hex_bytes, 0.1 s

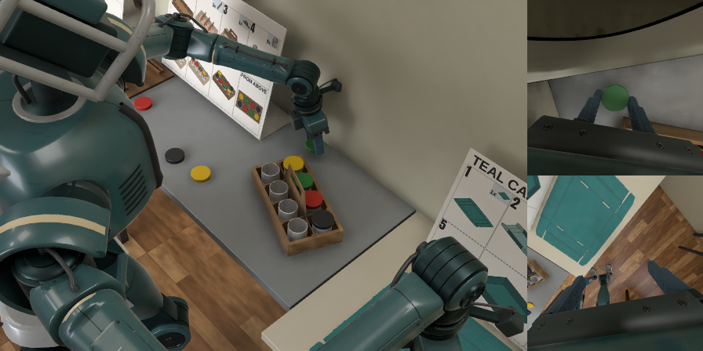R 201 781 399, 0 100 0, 8 0 -100, 110. L 130 1083 1133, 18 98 7, 33 0 -94, 46. Base. Camera 1124, 1 73 69, 100 -1 0

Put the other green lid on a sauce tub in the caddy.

8008008008008008000008248137148008008009B7800800800
